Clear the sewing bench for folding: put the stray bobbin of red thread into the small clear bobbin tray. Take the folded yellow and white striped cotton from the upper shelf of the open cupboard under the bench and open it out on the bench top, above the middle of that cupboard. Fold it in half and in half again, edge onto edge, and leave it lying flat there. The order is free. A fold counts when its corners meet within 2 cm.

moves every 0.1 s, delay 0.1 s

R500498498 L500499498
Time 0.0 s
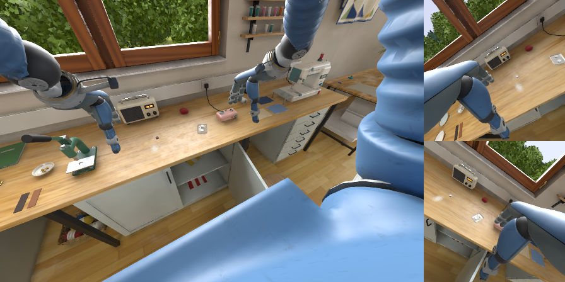C544 R540591394500600500456500590154t526483696i537667699m507668700r478668694e527449298 L407593354500600500544500410154t527517696i537333698m507332700r478331694e424448245 E473543

E510501
E534505
E560508
E574510
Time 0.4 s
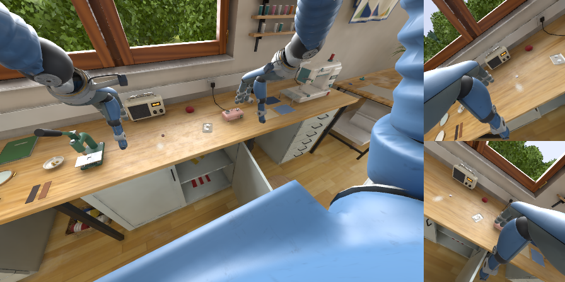C545 R553591391500600500462500593154t526483696i537667699m507668700r478668694e532449296 L417592360500600499537500407154t527517696i537333698m507332700r478331694e425448251 E477544

R499498499 L499499498 E564509
hold
hold
hold
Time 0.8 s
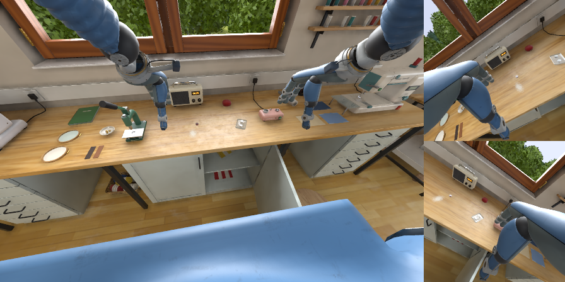C547 R592590373500600500487500599154t526483696i537667699m507668700r478668694e549448286 L453592377500600500513500401154t527517696i537333698m507332700r478331694e434447269 E491546

hold
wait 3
Rm500499500
Ri497500500m500481501r500490501
Ri493500499m501432480r500449496
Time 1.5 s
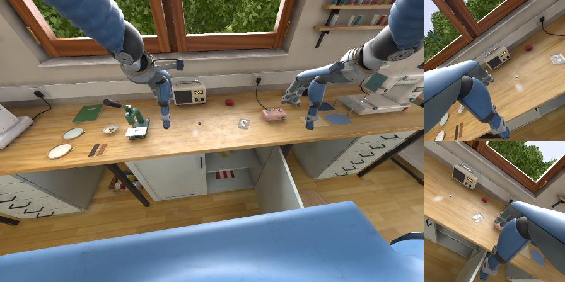C547 R594590372500600500488500599154t526483696i537667698m507666700r478668694e549448285 L455592378500600500512500401154t527517696i537333698m507332700r478331694e434447270 E492546

Ri491500499m503411442r502405458
Rm503435431r503418426
Ri497500500m503475452r503460425
Rr502492458
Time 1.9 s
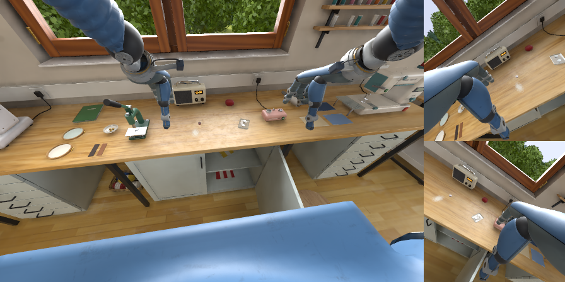C547 R594590372500600500488500599111t526482696i528667697m510572635r480567633e549448285 L455592378500600500512500401154t527517696i537333698m507332700r478331694e434447270 E492546

Rm500498490r501499485
Rm500500493
R497501499501499501500t500507502i499493502 L496500498500502499500
R493506502503498504500t500512502i499488502 L489502498499505497500
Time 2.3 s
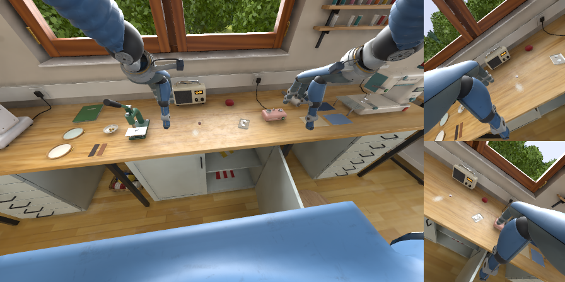C547 R594590372500600500488500599109t526483696i527665698m511570620r482564607e549448285 L455592378500600500512500401154t527517696i537333698m507332700r478331694e434447270 E492546

R487513505505496508500i500488501 L481505497499508495500
R482519509506494511500t500512500i500494499 L474508497499512493500
R478523511507494513500t500510500i500497498 L470511495499514491500
R474528515509494515500t500510500i500492499 L467514493501516490500
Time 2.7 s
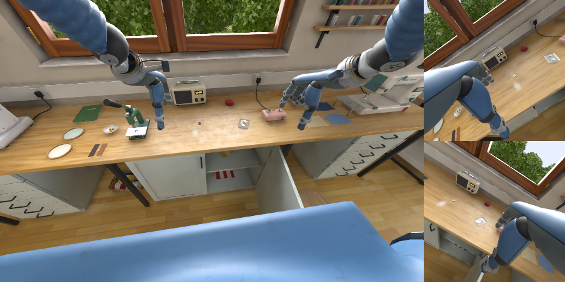C547 R589594375491600504483494598085t527499698i527650700m511570620r482564607e556448289 L450593377504600498502498400154t527517696i537333698m507332700r478331694e424447272 E492546

R470533519510496518500t500510500i500489500 L464518490503518488500
R467536523509499518500t500510500i500489500 L465521485506518487500e459517512
R467536525507503518500t500509500i500488500 L468522483508516486500e469518515
R466534528505507516500t500509500i500489500 L471523482511514486500
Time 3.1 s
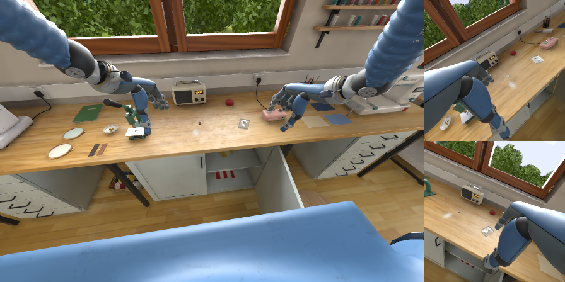C547 R579605382473596513481482597066t527511698i527637700m511570620r482564607e571455301 L440599375517598499481502402154t527517696i537333698m507332700r478331694e403452274 E492546

R464531531502511515500t500509499i500488499 L472525480513512487500
R461528535498515513500t500509499i501488491 L474529477515511486500
R459522537494518512500t500509497i502489485 L475532475516509486500
R457516538491518511500t501509492i503489482 L477535473518507486500
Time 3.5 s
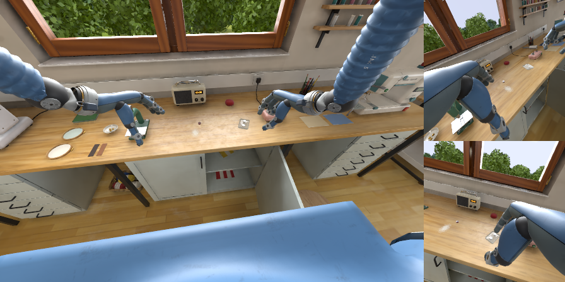C547 R567615393460590517496479598046t527523697i528619694m511570620r482564607e576465313 L432607370533594510469521407154t527517696i537333698m507332700r478331694e391459277 E492546

R455510538488517511500t502509486i503490488 L480538471519506487500
R452505538486513511500i501497494 L482540469521504488500
R449502537485509512500t500502496i501498499e514512511 L483541467522502490500
R448501536486503511500t500508492i500497500e532518514 L485541466522501493500
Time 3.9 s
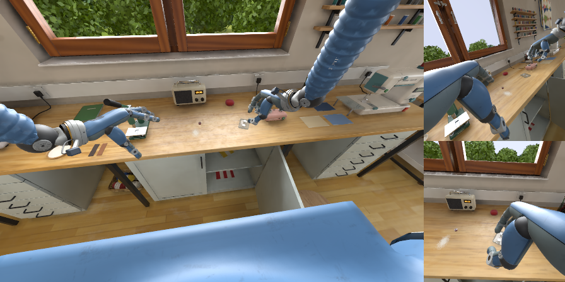C547 R553619405451586512514494599030t529534684i531609678m511570620r482564607e572470318 L427618362547583528468546417154t527517696i537333698m507332700r478331694e368477281 E492546

R447502534488497510500t500505498i500498500r500500499e547526519 L486540465522499496500
R449502532491493508500t500500498i500498500e552535522 L487537465522497498500
R453503529494491505500t501502496e534537524 L489531466520496500500
R457504527497490503500t501504495e497534525 L490526468518495501500
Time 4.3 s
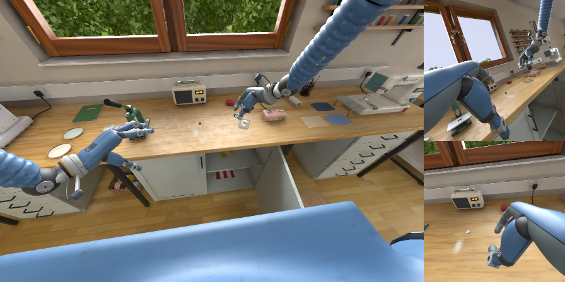C547 R535621415442581497510511599025t529537681i531607678m511570620r482564606e586476322 L422630353550571550472568432154t527517696i537333698m507332700r478331694e349503282 E492546

R456507526498488500500e458531526 L491523467518495502500
R450512526499485497500t500502499e432534527 L491523464519494502500
R444518525500483493500t500503500e421538525 L491521465519493502500
R442523524502482490500e419542520 L492516469516493501500
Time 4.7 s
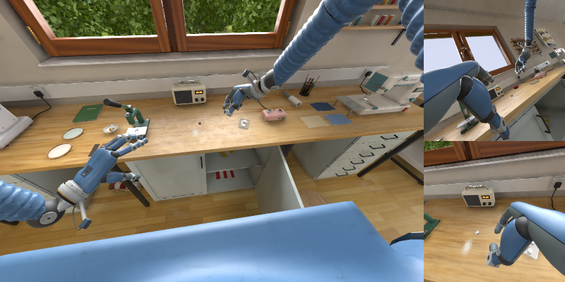C547 R521624423443581485495515599021t529542676i531606678m511570620r482564606e580485329 L417637344545559567475581446154t527517696i537333698m507332700r478331694e338524279 E492546

R444525521505483487500 L496510478511495501500
R448526520507484485500
R452525518510485483500
R455525516512486483500
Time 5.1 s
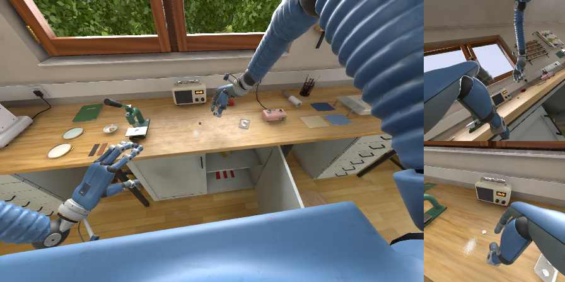C547 R505633430459588477477515596018t530544676i531606678m511570620r482564606e556497334 L415640338540550577478587456154t527517696i537333698m507332700r478331694e334541275 E492546

R459525514513487483500
R462525512515488483500e454533498 L501498499500501500500
R466525511516489483500e460530496
R469524511517489483500e465529496
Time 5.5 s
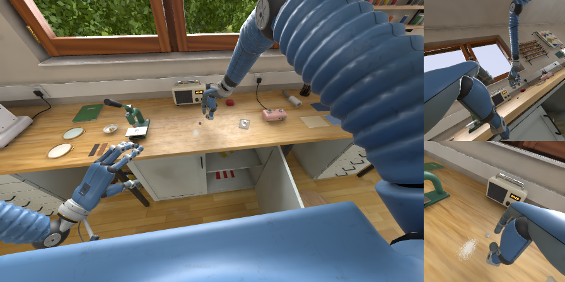C547 R494642435480596483465509593018t530544676i531606678m511570620r482564606e539506334 L416640338540550577477587456154t527517696i537333698m507332700r478331694e334541275 E492546

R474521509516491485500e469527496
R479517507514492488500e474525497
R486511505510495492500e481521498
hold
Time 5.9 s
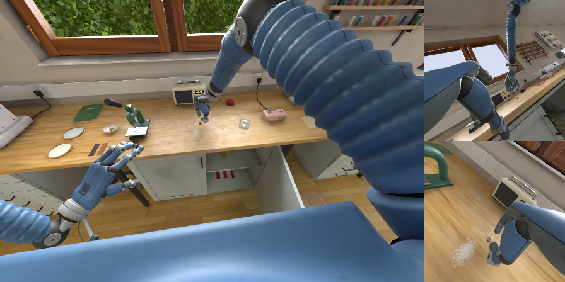C547 R486650439498600496456502590018t530544676i531606678m511570620r482564606e529513332 L416640338541550577477587456154t527517696i537333698m507332700r478331694e334540275 E492546

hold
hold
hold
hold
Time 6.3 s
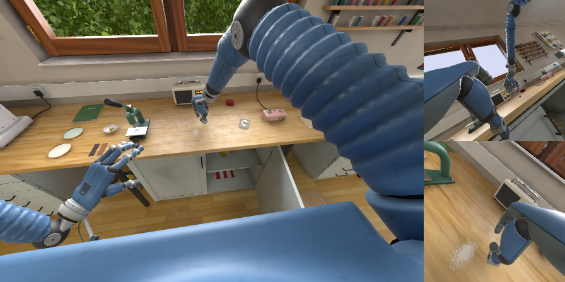C547 R485651440500600500454500589018t530544676i531606678m511570620r482564606e527514332 L416640338541550577477587456154t527517696i537333698m507332700r478331694e334540275 E492546

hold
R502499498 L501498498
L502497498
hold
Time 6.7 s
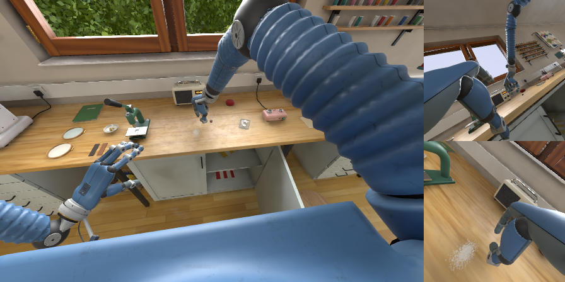C547 R485651440500600500454500589018t529544676i531606678m511570620r482564606e528514332 L416640338541550577477587456154t527517696i537333698m507332700r478331694e334540275 E492546

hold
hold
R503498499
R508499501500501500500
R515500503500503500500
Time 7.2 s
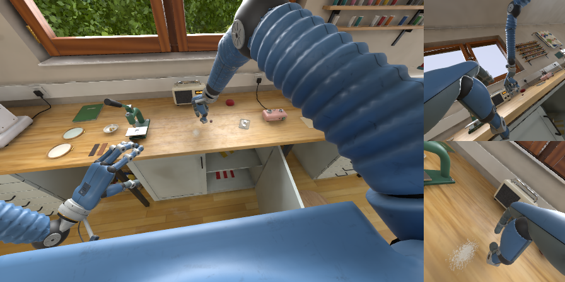C547 R485651440500600500455500589018t530544676i531606678m511570620r482564606e528514332 L416640338541550577477587456154t527517696i537333698m507332700r478331694e334540275 E492546

R525501507500506500500
R533502510500508500500
R538503513501510500500
R539503513500510500500
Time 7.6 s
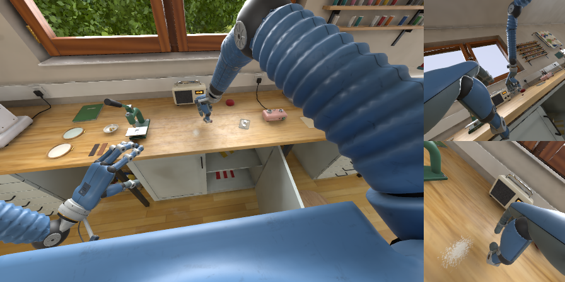C547 R492652443500600500460500592018t529544676i531606678m511570620r482564606e529514333 L416640338541550577477587456154t527517696i537333698m507332700r478331694e334540275 E492546

R535503511501509500500
R528501508501507500500
R518500504501505500500
R511499501
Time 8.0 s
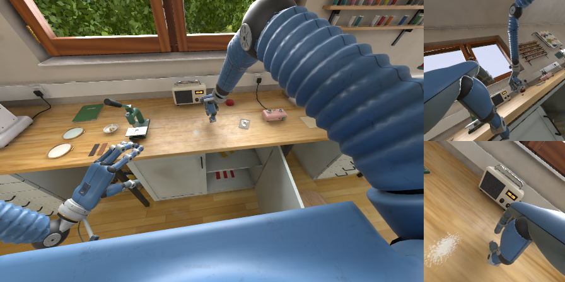C547 R502653447500600500469500595018t529544676i531606678m511570620r482564606e532515335 L416640337541550577477587456154t527517696i537333698m507332700r478331694e334540275 E492546

hold
hold
hold
R503503499
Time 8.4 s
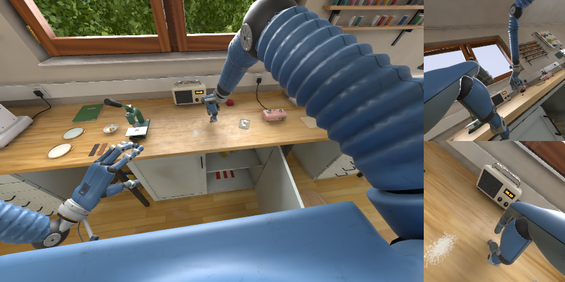C547 R503653447500600500471500596018t529544676i531606678m511570620r482564606e533515335 L416640338541550577477587456154t527517696i537333698m507332700r478331694e334540275 E492546

R504507499
R504514499
R505519499500500500500
R504519499
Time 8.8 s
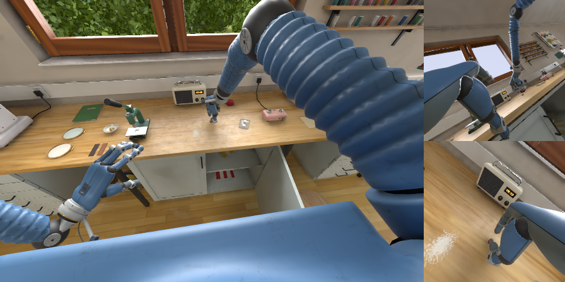C547 R504656447500600500471500596018t529544676i531606678m511570620r482564606e533517335 L416640338541550577477587456154t527517696i537333698m507332700r478331694e334540275 E492546

R503516499
R502512498
R502511497
R502508498
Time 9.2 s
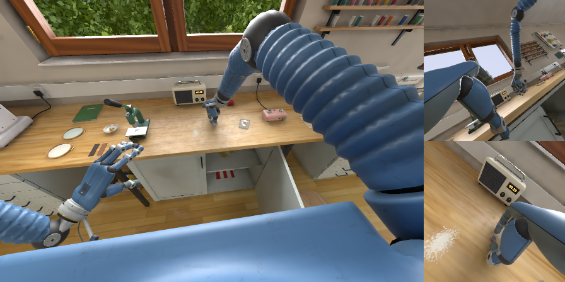C547 R504662447500600500471500596018t529544676i531606678m511570620r482564606e534521337 L416640337541550577477587456154t527517696i537333698m507332700r478331694e334540275 E492546

R502506499
hold
hold
hold
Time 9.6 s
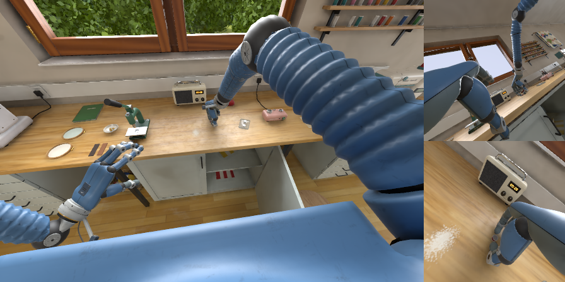C547 R504664447500600500471500596018t529544676i531605678m511570620r482564606e535523338 L416640338541550577477587456154t527517696i537333698m507332700r478331694e334540275 E492546

R502503497
R502504497
hold
Ri500501501
